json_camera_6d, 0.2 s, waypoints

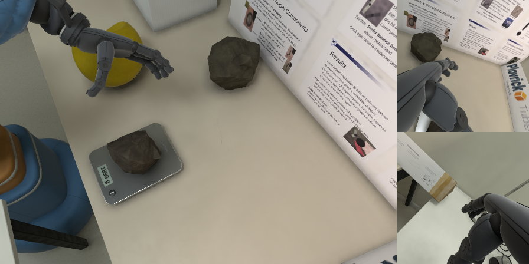R -573 267 371, 0 45 89, 48 78 -40, 96, tips 17 -13 122, 29 106 123, 6 107 125, -18 107 121. L -127 -91 545, 37 92 8, -74 35 -57, 96, tips 17 37 107, 32 -130 107, 6 -131 108, -21 -131 104. Camera 720, -1 -45 -89
{"right": {"position": [-0.573, 0.267, 0.371], "rotation": [0.879, -0.427, 0.211, 0.476, 0.784, -0.399], "gripper": 0.096, "thumb": [0.017, -0.013, 0.122], "index": [0.029, 0.106, 0.123], "middle": [0.006, 0.107, 0.125], "ring": [-0.018, 0.107, 0.121]}, "left": {"position": [-0.127, -0.091, 0.545], "rotation": [0.557, -0.150, -0.817, -0.742, 0.351, -0.571], "gripper": 0.096, "thumb": [0.017, 0.037, 0.107], "index": [0.032, -0.130, 0.107], "middle": [0.006, -0.131, 0.108], "ring": [-0.021, -0.131, 0.104]}}

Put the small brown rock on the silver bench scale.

{"done": true}
